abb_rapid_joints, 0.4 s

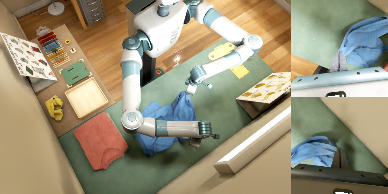R joints 97 44 -95 93 92 -90 22, 659 -299 282, 3 -4 -100, 44 -89 5, 2. L joints 95 5 -92 113 -87 87 -46, 436 -89 272, 1 0 -100, 45 -89 1, 3. Torso joints 798. Base. Camera 606 -621 1452, -26 24 -94, 66 75 1
T_ROB_R: MoveAbsJ [96.5,44.3,-95.4,92.7,91.6,-89.7,21.8], vmax, fine, tool0;
T_ROB_R: g_MoveTo 2.3;
T_ROB_L: MoveAbsJ [95.2,4.8,-92.1,112.8,-86.7,86.6,-45.6], vmax, fine, tool0;
T_ROB_L: g_MoveTo 2.9;
Set_torso [797.6];
Set_base [0.0,0.0,0.0];

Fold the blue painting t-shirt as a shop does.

T_ROB_R: MoveAbsJ [97.5,34.8,-94.2,88.4,90.4,-91.3,15.5], vmax, fine, tool0;
T_ROB_R: g_MoveTo 2.4;
T_ROB_L: MoveAbsJ [98.5,3.5,-88.9,123.7,-82.1,86.8,-22.3], vmax, fine, tool0;
T_ROB_L: g_MoveTo 2.7;
Set_torso [800.4];
Set_base [0.0,0.2,0.0];
